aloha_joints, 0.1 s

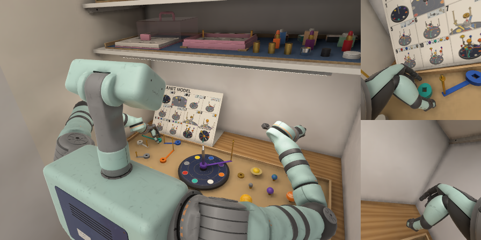R joints 51 44 -27 91 35 -86 102, 670 -295 201, 52 6 -85, 71 -58 40, 35, tips 13 6 104, 13 71 105, 5 37 62. L joints 78 69 -107 76 -131 18 -80, 617 392 26, 23 -38 -90, -86 -51 0, 36, tips 13 -6 104, 12 -72 105, 5 -36 62. Torso joints 298. Base. Camera -220 -345 737, 72 50 -48, 54 -84 -6
[1.358, 1.196, -1.868, 1.321, -2.293, 0.306, -1.402, 0.45, 0.013, -0.006, 0.104, 0.012, -0.072, 0.105, 0.005, -0.036, 0.062, 0.893, 0.776, -0.480, 1.584, 0.607, -1.508, 1.788, 0.43, 0.013, 0.006, 0.104, 0.013, 0.071, 0.105, 0.005, 0.037, 0.062, 0.298, 0.000, 0.000, 0.000]

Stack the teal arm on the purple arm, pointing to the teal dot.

[1.340, 1.191, -1.854, 1.315, -2.312, 0.306, -1.391, 0.44, 0.013, -0.006, 0.104, 0.012, -0.072, 0.105, 0.005, -0.036, 0.062, 0.892, 0.776, -0.480, 1.584, 0.607, -1.509, 1.788, 0.44, 0.013, 0.006, 0.104, 0.013, 0.072, 0.105, 0.005, 0.037, 0.062, 0.298, 0.000, 0.000, 0.000]
